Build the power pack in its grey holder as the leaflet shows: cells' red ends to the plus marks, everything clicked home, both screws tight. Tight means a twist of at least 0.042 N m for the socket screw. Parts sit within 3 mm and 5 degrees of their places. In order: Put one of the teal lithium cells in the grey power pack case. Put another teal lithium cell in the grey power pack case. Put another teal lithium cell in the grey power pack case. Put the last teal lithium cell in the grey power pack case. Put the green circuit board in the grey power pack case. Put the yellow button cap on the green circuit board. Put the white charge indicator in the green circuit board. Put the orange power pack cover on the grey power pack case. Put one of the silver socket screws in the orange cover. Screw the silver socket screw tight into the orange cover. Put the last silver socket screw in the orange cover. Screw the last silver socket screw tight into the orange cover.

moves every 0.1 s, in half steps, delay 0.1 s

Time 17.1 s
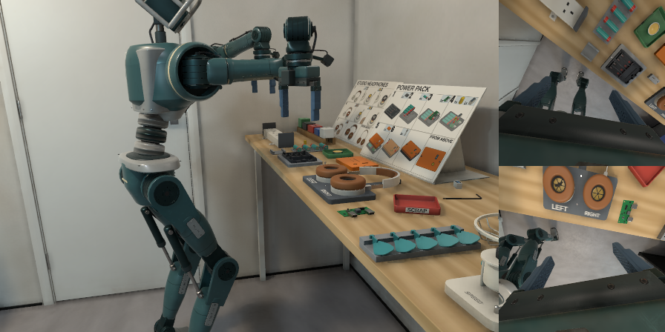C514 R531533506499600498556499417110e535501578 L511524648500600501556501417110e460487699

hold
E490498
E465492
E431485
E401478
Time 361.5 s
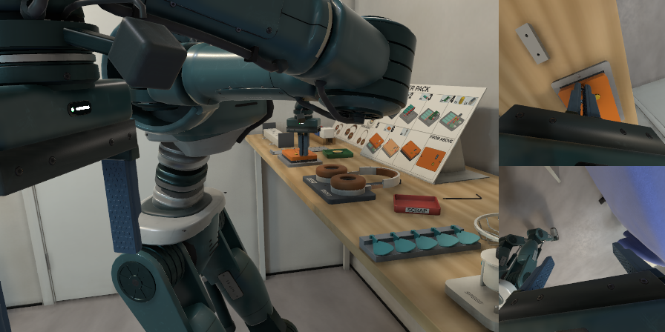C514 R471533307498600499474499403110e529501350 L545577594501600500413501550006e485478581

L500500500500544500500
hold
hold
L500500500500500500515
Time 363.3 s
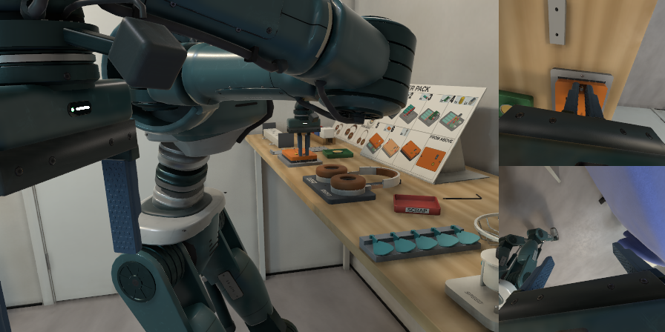C514 R471533307498600499474499403110e529501350 L545577595500600500402500482013e487475580

L500500500500374500500
L500500500500374500500
L500500500500374500500
L500500500500374500500
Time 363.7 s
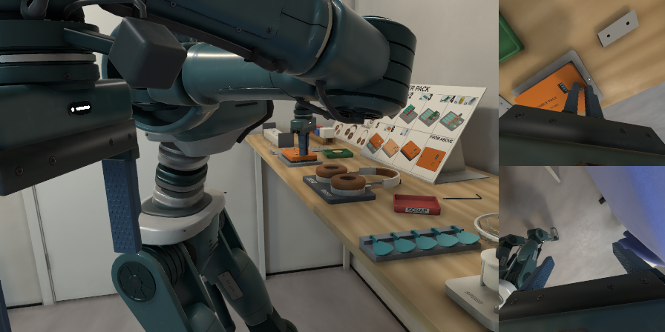C514 R471533307498600499474499403110e529501350 L544577595500600501453501412013e490472580

L500500500500374500500
L498500499500376500500
L498500499500390500500
L501500498500436500500
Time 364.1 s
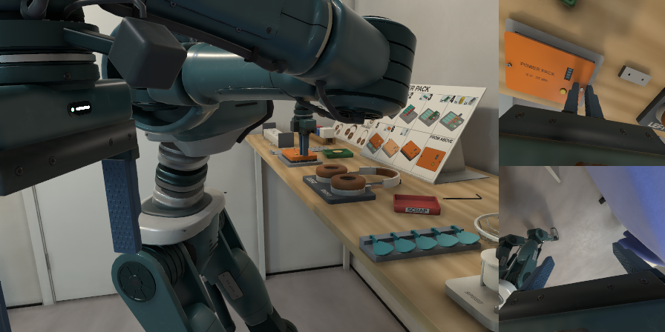C514 R471533307498600499474499403110e529501350 L543577595499600501540501408013e494469579

hold
L500500500
L499500502500500500500
hold
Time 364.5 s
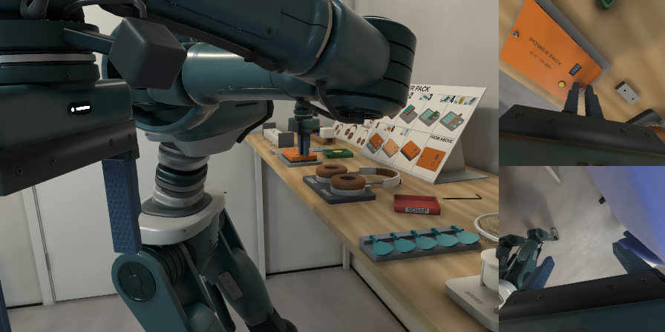C514 R471533307498600499474499403110e529501350 L543577595499600500564501423013e495468578

hold
L500500500500500500496
hold
L500500500500500500497
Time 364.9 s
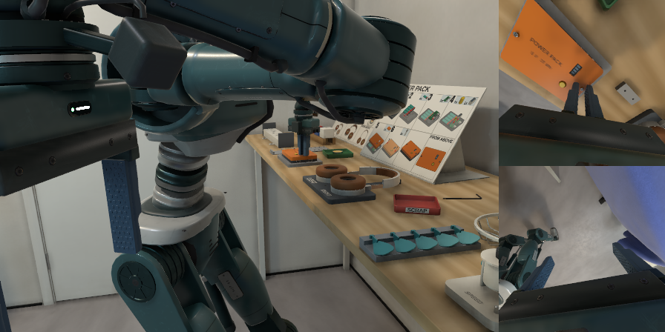C514 R471533307498600499474499403110e529501350 L543577595499600500564501424009e495468578

hold
L500500500500500500497
hold
hold
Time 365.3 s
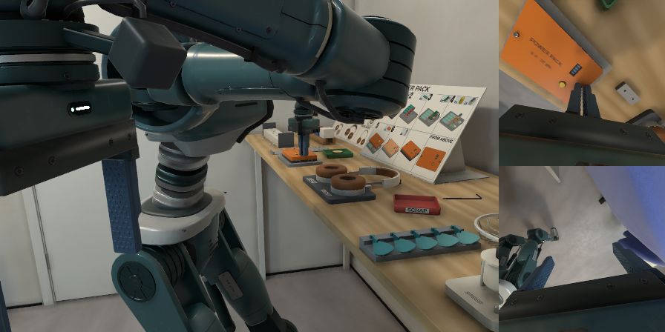C514 R471533307498600499474499403110e529501350 L543577595499600500565501424006e495468578

L500500500500500500504
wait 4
L500500500500510500500
L500500500500540500500
L500500500500568500500
L500500500500580500500
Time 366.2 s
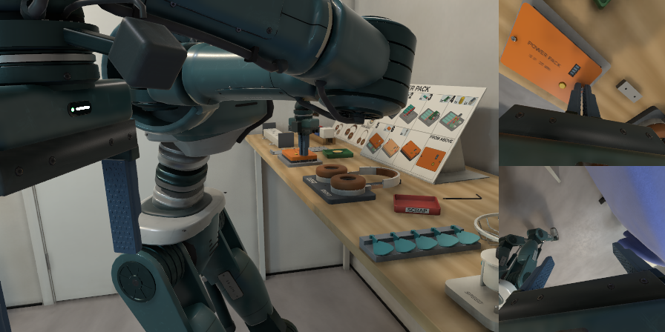C514 R471533307498600499474499403110e529501350 L543577595499600500555501417006e495468578

L500500500500584500500
L500500500500584500500
L500500500500584500500
L500500500500582500500
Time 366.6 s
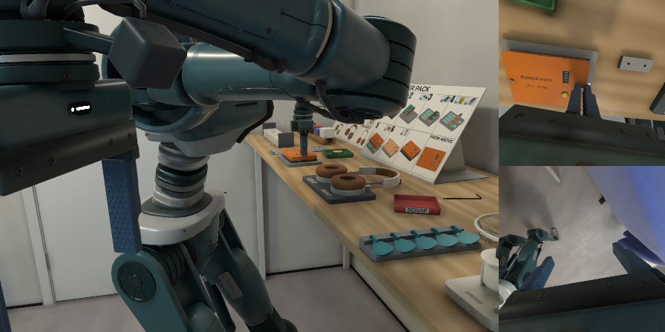C514 R471533307498600499474499403110e529501350 L544577595500600501499501400006e492471579

L500500500500582500500
L500500500500582500500
L500500500500584500500
L500500500500584500500
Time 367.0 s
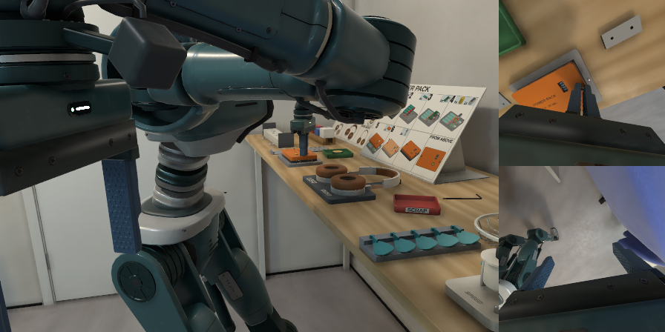C514 R471533307498600499474499403110e529501350 L544577595500600501450501414006e490473580

L500500500500582500500
L500500500500582500500
L500500500500584500500
L500500500500582500500
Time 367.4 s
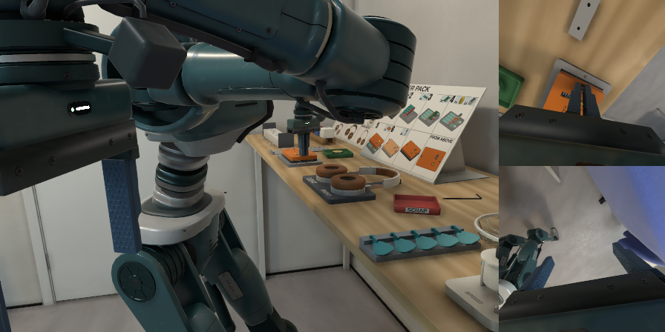C514 R471533307498600499474499403110e529501350 L545577595500600501407501464006e488475580

L500500500500582500500
L500500500500582500500
L500500500500584500500
L500500500500584500500
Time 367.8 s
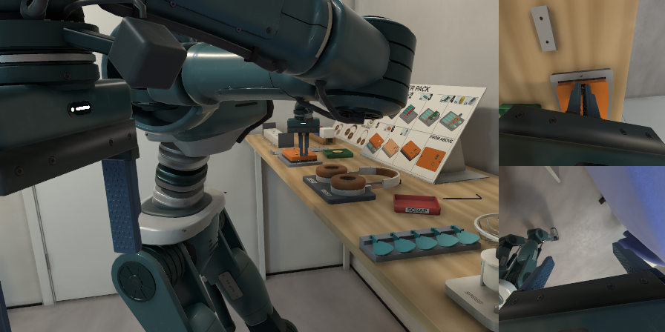C514 R471533307498600499474499403110e529501350 L545577594501600500403501522006e486476581

L500500500500584500500
L500500500500574500500
L500500500500544500500
hold
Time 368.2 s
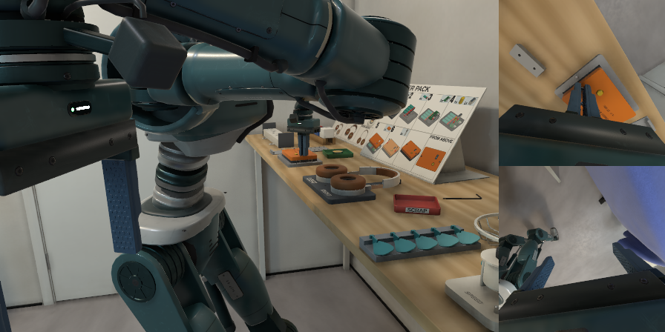C514 R471533307498600499474499403110e529501350 L545577594501600500431501572006e485478581

hold
L500500500500500500514
L500500500500500500507
hold
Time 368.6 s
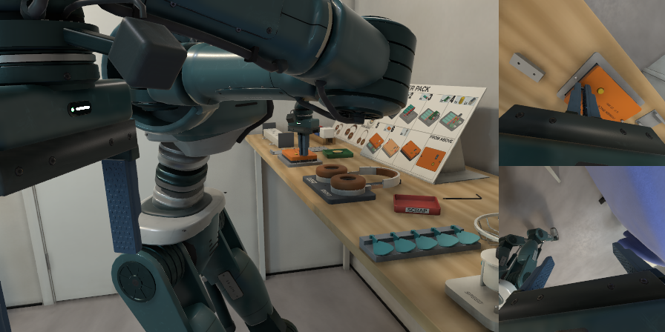C514 R471533307498600499474499403110e529501350 L545577594501600500436501577009e485478581

hold
hold
L500500500500486500500
L500500500500440500500
L500500500500398500500
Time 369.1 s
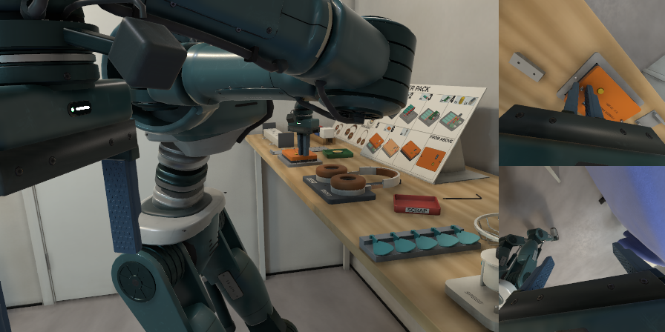C514 R471533307498600499474499403110e529501350 L545577594501600500433501574013e485478581

L500500500500378500500
L500500500500376500500
L500500500500376500500
L500500500500374500500
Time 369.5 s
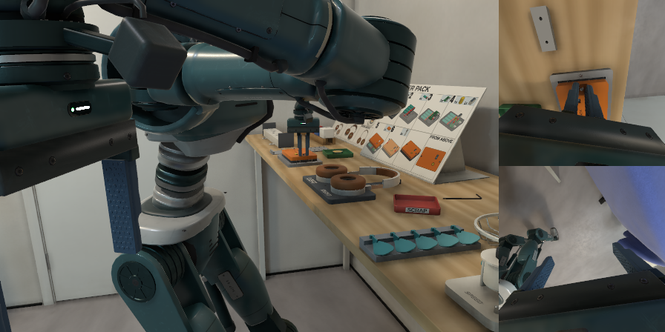C514 R471533307498600499474499403110e529501350 L545577595501600500400501505013e487475580

L500500500500374500500
L500500500500374500500
L500500500500374500500
L500500500500374500500
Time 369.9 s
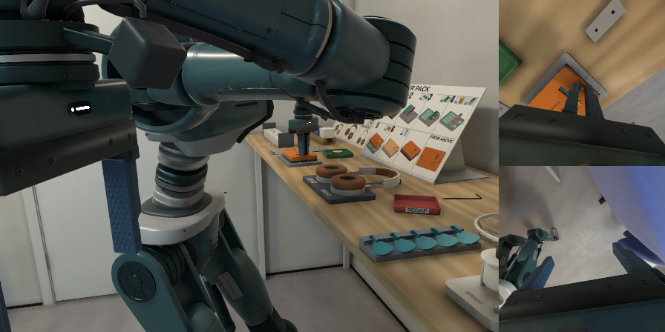C514 R471533307498600499474499403110e529501350 L545577595500600501434501425013e490472580

L500500500500376500500
L502500501500376500500
L500500500500374500500
L501500498500390500500
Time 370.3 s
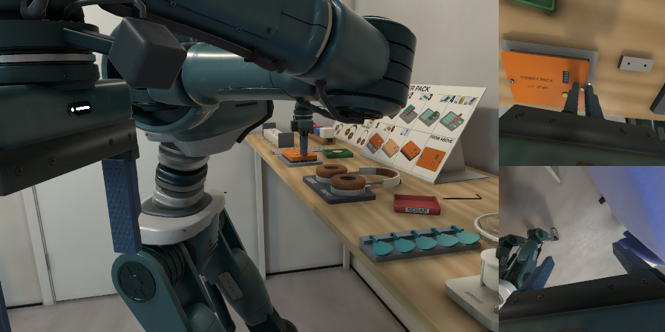C514 R471533307498600499474499403110e529501350 L544577595500600501507501400013e494469579

L498500499500434500500
L500500500
hold
hold
